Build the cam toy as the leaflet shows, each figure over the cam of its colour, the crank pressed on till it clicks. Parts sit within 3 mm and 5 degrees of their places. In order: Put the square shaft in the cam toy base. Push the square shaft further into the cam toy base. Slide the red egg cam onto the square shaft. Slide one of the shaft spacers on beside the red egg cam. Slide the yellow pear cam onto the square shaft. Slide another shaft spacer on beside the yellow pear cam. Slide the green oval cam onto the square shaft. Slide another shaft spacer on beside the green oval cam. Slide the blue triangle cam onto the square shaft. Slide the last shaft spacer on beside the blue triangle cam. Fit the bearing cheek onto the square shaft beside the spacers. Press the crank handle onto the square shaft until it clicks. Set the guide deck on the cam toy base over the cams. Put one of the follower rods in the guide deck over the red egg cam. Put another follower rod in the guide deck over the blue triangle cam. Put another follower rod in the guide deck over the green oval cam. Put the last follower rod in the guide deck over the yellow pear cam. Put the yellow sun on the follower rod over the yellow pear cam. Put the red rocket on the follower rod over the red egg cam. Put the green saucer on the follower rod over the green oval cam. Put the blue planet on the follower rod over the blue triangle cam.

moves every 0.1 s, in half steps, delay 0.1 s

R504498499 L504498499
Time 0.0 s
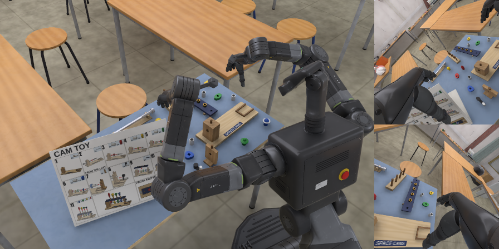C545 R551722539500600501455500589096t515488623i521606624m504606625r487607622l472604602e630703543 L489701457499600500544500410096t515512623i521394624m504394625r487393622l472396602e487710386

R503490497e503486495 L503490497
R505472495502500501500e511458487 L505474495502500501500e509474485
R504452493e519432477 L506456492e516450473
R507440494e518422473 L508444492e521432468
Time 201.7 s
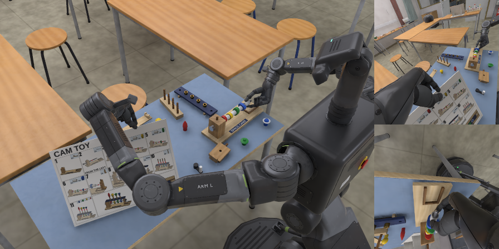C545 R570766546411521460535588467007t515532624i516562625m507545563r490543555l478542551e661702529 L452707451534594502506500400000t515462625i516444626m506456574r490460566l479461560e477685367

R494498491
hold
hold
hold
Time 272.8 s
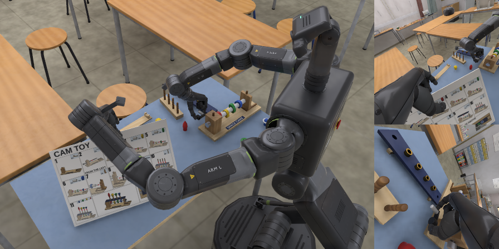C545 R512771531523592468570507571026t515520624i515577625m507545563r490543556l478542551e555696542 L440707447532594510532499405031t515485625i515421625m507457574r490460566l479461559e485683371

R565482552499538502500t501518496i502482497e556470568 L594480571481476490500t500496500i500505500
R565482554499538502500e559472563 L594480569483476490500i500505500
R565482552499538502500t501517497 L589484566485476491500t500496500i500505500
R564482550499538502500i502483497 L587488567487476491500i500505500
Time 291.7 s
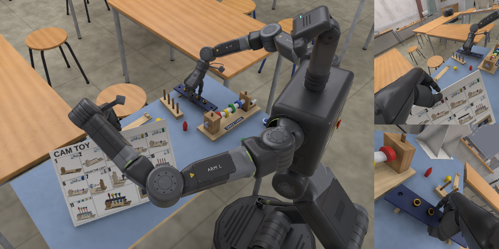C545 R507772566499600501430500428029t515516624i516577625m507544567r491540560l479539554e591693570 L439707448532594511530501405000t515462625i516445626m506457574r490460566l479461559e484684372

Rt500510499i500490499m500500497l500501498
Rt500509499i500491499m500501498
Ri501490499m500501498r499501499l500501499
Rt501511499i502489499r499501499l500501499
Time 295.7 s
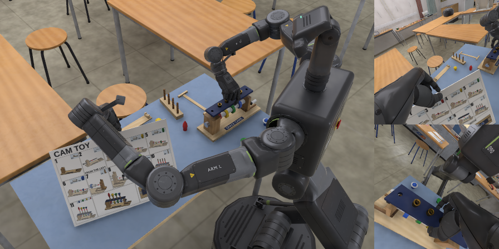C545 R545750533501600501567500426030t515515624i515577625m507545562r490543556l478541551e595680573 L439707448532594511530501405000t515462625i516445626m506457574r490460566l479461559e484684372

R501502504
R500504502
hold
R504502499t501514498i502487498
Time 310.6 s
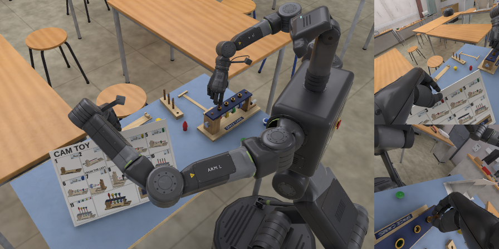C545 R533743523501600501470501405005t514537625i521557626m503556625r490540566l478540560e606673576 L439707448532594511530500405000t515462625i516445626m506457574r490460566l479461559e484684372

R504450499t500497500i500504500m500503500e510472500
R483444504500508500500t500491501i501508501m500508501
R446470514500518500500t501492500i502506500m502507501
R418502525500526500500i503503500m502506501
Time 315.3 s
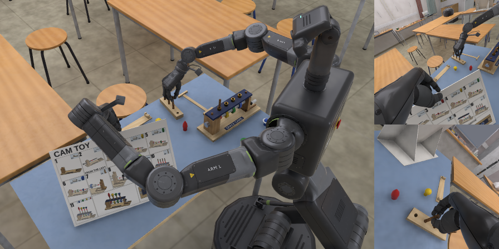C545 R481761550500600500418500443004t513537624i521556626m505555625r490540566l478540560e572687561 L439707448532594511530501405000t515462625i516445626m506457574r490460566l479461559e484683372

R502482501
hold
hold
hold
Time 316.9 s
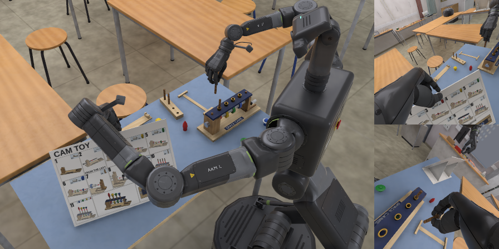C545 R533733547496600499435497424004t513537624i521556626m505555625r490540566l478540560e621671577 L439707448532594511530501405000t515462625i516445626m506457574r490460566l479461559e484684372

R606454494498484499500
R602460495500486500500
R581482494500488500500
R555504497500492498500
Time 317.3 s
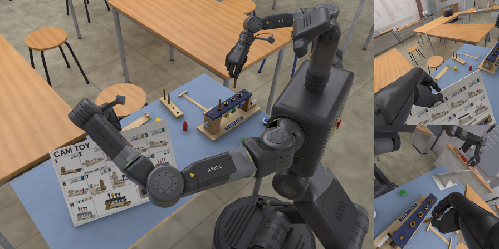C545 R554724546495600498443496418004t513537624i521556626m505555625r490540566l478540560e642673574 L439707448532594511530501405000t515462625i516445626m506457574r490460566l479461559e484684373

R528510497
R510504500500498498500
hold
hold
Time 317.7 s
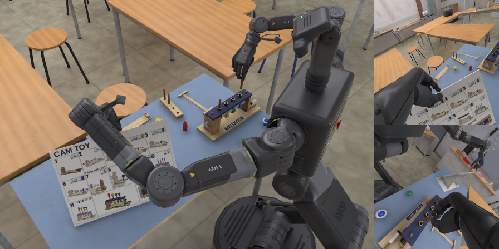C545 R559726545496600498445496417004t513537624i521556626m505555625r490540566l478540560e648675573 L439707448532594511530500405000t515462625i516445626m506457574r490460566l479461559e484684373

hold
R500516498498500500500
R500534498
R500538498
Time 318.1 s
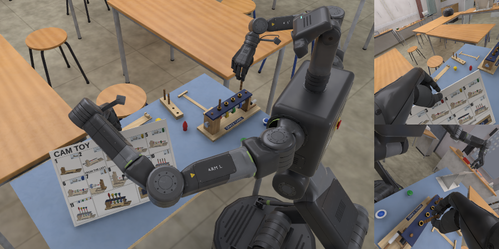C545 R559728545496600497445495417004t513537624i521556626m505555625r490540566l478540560e648675573 L439707448532594511530501405000t515462625i516445626m506457574r490460566l479461559e484684373

R500530498
R500524498
R502522500
R504530499e497498503
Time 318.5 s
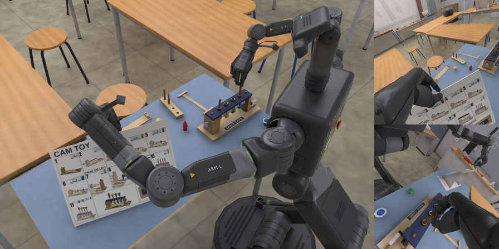C545 R559735545497600497445495416004t513537624i521556626m505555625r490540566l478540560e647677573 L439707448532594511530500405000t515462625i516445626m506457574r490460566l479461559e484684373

R504538499
R501536498
R500528498
R500514498
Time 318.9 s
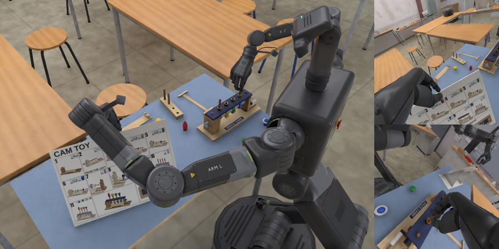C545 R559742545496600497445495417004t513537624i521556626m505555625r490540566l478540560e646677574 L439707448532594511531500405000t515462625i516445626m506457574r490460566l479461559e484684373

hold
hold
hold
R502498500
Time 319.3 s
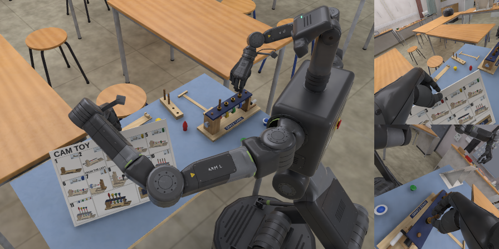C545 R559743545496600497445495417004t513536624i521556626m505555625r490540566l478540560e645677574 L439707448532594511530500405000t515462625i516445626m506457574r490460566l479461559e484684373

Rt500501500m499500500
Rt500499500m500499500
Ri500501500m500501500
Rt500498500i500502500m500502500
R500480500t500498500i500503500m500503500
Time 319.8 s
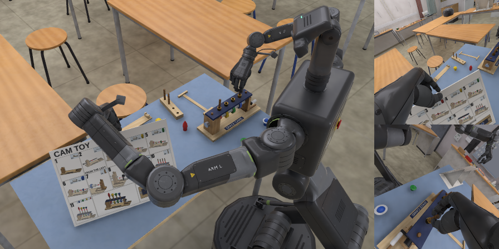C545 R559743545496600497445495417006t513535624i521556626m504556625r490540566l478540560e645677574 L439707448532594511530500405000t515462625i516445626m506457574r490460566l479461559e484684373

R500450500t500497500i499504500m500503500
R479448505500504500500t501492500i500509500m501509500
R440478515500514500500t502494500i502508500
R411508524500520498500m501506500
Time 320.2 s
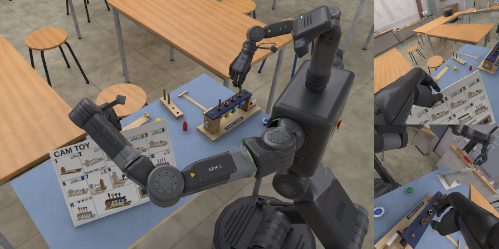C545 R555736546496600497443495418018t513530624i521563626m505563625r490540566l478540560e645676574 L439707448532594511530501405000t515462625i516445626m506457574r490460566l479461559e484684373

R402518527501522498500i502502500m501502500
R402518527502522500500e410484510
R403516526502524500500
R404514528502524500500
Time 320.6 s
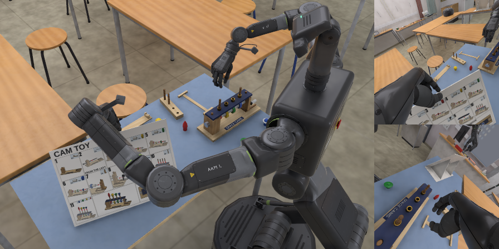C545 R535740551497600498431496428024t515528624i523566626m506566625r490540566l478540560e628673577 L439707448532594511530500405000t515462625i516445626m506457574r490460566l479461559e484684373

R403518526502522500500
R399518525502522501500
R401518523502522500500
R400518519502524500500
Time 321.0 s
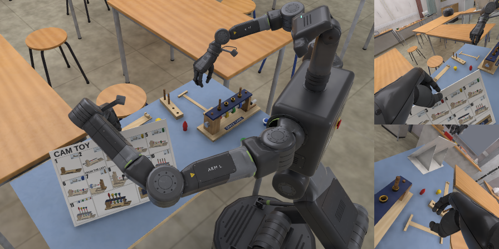C545 R515743557498600499420498440024t515527624i523566626m506566625r490540566l478540560e609673576 L439707448532594511530500405000t515462625i516445626m506457574r490460566l479461559e484684372

R401522515502524500500
R399528509502524501500
R400530504502522501500
R401530500502522500500
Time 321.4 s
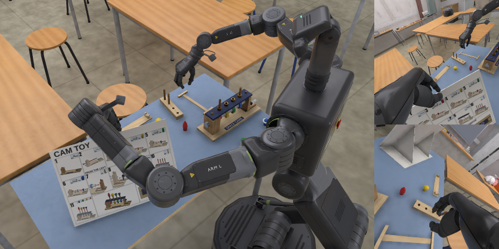C545 R494749559499600499412499453024t515527624i523566626m506566625r490540566l478540560e590676571 L439707448532594511530500405000t515462625i516445626m506457574r490460566l479461559e484684372

R402530496502522500500
R424522494502518501500
R464510497502510501500
R494500501
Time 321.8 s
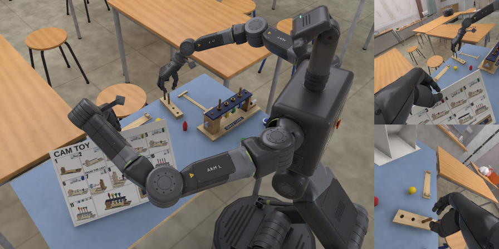C545 R476754558500600500406500466024t515527624i523566626m506566625r490540566l478540560e571682560 L439707448532594511530500405000t515462625i516445626m506457574r490460566l479461559e484684372

hold
hold
R503526503
R503550503
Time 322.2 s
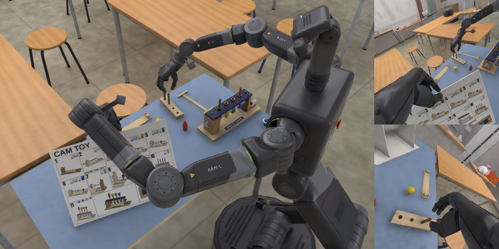C545 R476754559500600501406500466024t515527624i523566626m506566625r490540566l478540560e570682560 L439707448532594511530501405000t515462625i516445626m506457574r490460566l479461559e484683372

R504554501
R504538499
R504520499500500502500
hold
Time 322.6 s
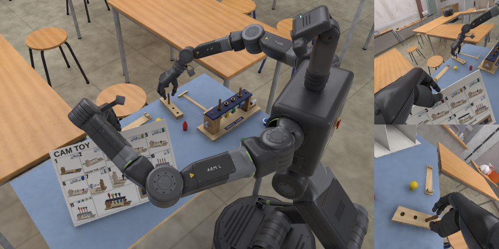C545 R476765559500600500406500466024t515527624i523566626m506566625r490540566l478540560e569688558 L439707448532594511530500405000t515462625i516445626m506457574r490460566l479461559e484684372

hold
hold
Rt501507500i498494500m498493500
Rt501510500m498494501
Rt501509500i499494500m498494501
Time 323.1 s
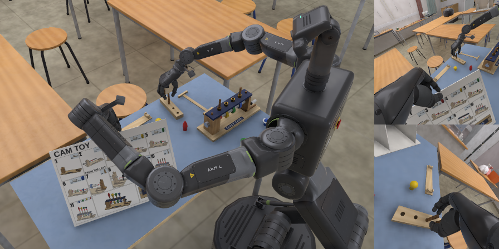C545 R476765559499600501406500466021t515529624i523565626m505565625r490540566l478540560e569689558 L439707448532594511530501405000t515462625i516445626m506457574r490460566l479461559e484683372

Ri499494500m500494500
hold
Rm500497499
hold
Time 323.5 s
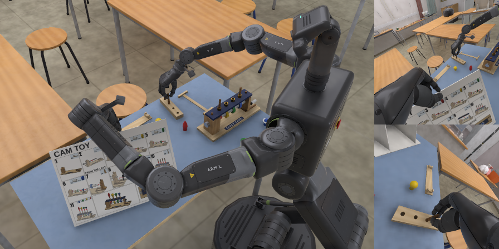C545 R476765559499600501406500466005t516537624i521557626m504557626r490540566l478540560e569689558 L439707448532594511530501405000t515462625i516445626m506457574r490460566l479461559e484684372

Rt499502500i500498499m500499499
Rt499503500i500497499m500499499
Ri500496499
Rt499504499i500496499m500498499
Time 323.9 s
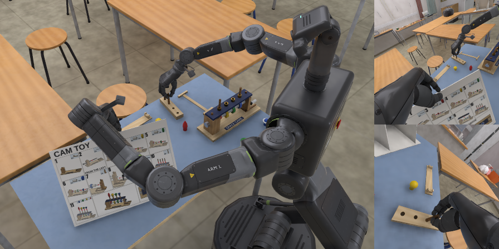C545 R476765559499600501406500466003t515537625i521556625m504556625r490540566l478540560e569689558 L439707448532594511530501405000t515462625i516445626m506457574r490460566l479461559e484684372

hold
Rt499504498i500498499
R504490501t500504497i500500499
R504476501t500503498i500502500m501497500
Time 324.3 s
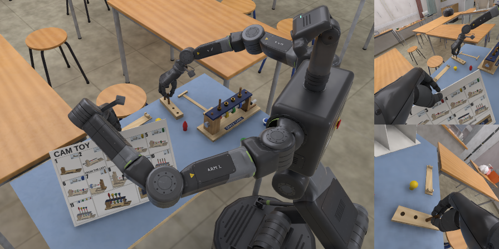C545 R476765559499600501406500466002t514538625i521554625m504556625r490540566l478540560e569689558 L439707448532594511530501405000t515462625i516445626m506457574r490460566l479461559e484684372

R504462501
R504458501
R502466501
hold
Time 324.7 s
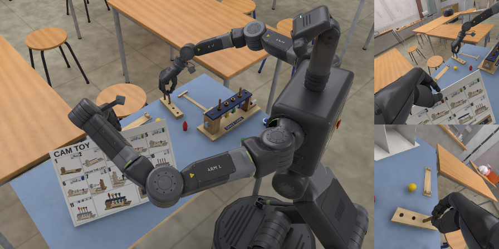C545 R476759559499600501406499466003t515538623i521556625m505556626r490540566l478540560e571684560 L439707448532594511530501405000t515462625i516445626m506457574r490460566l479461559e484683372

hold
R502498501
hold
hold
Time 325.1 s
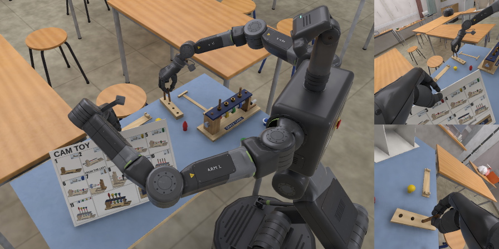C545 R476757559499600501406500466003t515538623i521556625m505556626r490540566l478540560e571683560 L439707448532594511530500405000t515462625i516445626m506457574r490460566l479461559e484684372

hold
R504496499
hold
hold
R504498501
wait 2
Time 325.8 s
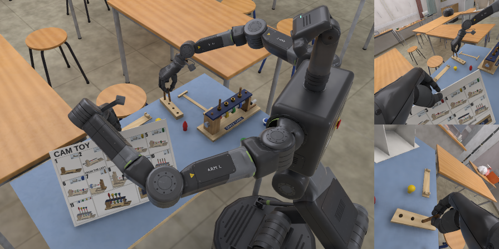C545 R476757559499600501406500466003t515538623i521556625m505556626r490540566l478540560e571683560 L439707448532594511530501405000t515462625i516445626m506457574r490460566l479461559e484684372

R541482490500486500500
R580464480499474502500
R599452477499468502500
R601452475499466502500
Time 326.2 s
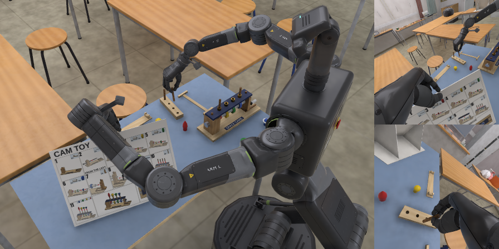C545 R483753557499600501409499458003t515538623i521556625m505556626r490540566l478540560e578680565 L439707448532594511530501405000t515462625i516445626m506457574r490460566l479461559e484684372

R598452471500464500500
R598452471500464500500
R598454471498466500500
R602454472498466500500
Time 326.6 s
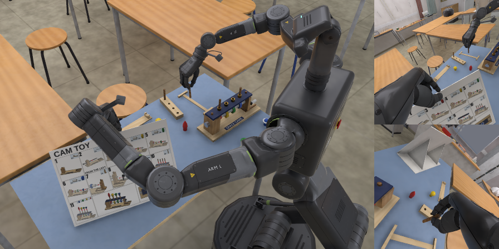C545 R503744552497600501422498437003t515538623i521556625m505556626r490540566l478540560e596674573 L439707448532594511531501405000t515462625i516445626m506457574r490460566l479461559e484684372

R600454473498464500500
R598454473498464500500e572484509 Le499502502
R598454471498466500500
R599452469500466500500
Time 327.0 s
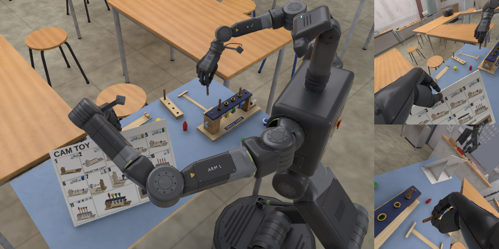C545 R523735546496600499440497420003t515538623i521556625m505556626r490540566l478540560e612671576 L439707448532594511530501405000t515462625i516445626m506457574r490460566l479461559e484684372

R602450470500464500500
R598454471498466500500
R579476478498472500500
R554502484500482500500
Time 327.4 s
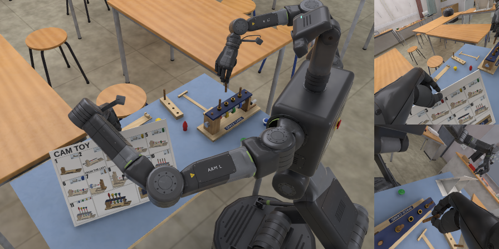C545 R543725540495600498461496408003t515538623i521556625m505556626r490540566l478540560e628670576 L439707448532594511530501405000t515462625i516445626m506457574r490460566l479461559e484684373

R527508493500490498500
hold
hold
hold
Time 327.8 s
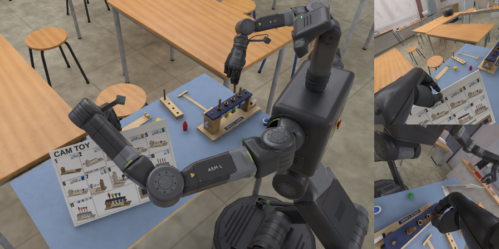C545 R550726538495600498469496405003t515538623i521556625m505556626r490540566l478540560e632671576 L439707448532594511530500405000t515462625i516445626m506457574r490460566l479461559e484684373

hold
R506522499497500505500
R506542499496500509500
R506542500496500509500
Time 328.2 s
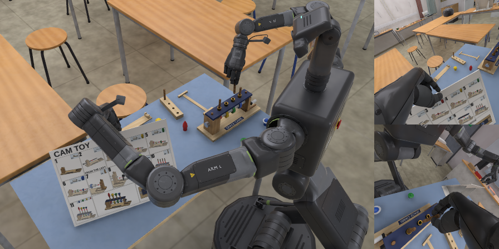C545 R550727538494600497469495405003t515538623i521556625m505556626r490540566l478540560e633672576 L439707448532594511530501405000t515462625i516445626m506457574r490460566l479461559e484684373

R502532501
R502534500
R501540498
R504540499
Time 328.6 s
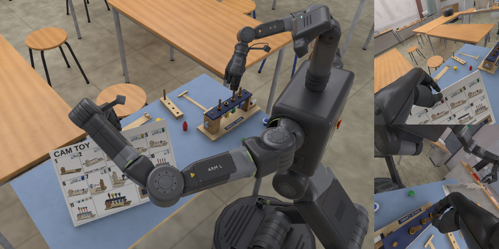C545 R550736538490599495469492405003t515538623i521556625m505556626r490540566l478540560e634676576 L439707448532594511530500405000t515462625i516445626m506457574r490460566l479461559e484684373

R502534500
R502518500
R502506500
hold
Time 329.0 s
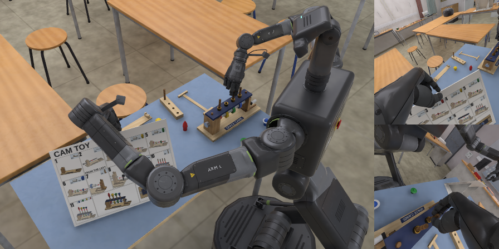C545 R550743538491599495469492405003t515538623i521556625m505556626r490540566l478540560e633678577 L439707448532594511530500405000t515462625i516445626m506457574r490460566l479461559e484684373

hold
Rt500500501m500500499
Rt500501500m500499500
Rt500499500i500501500m500501500
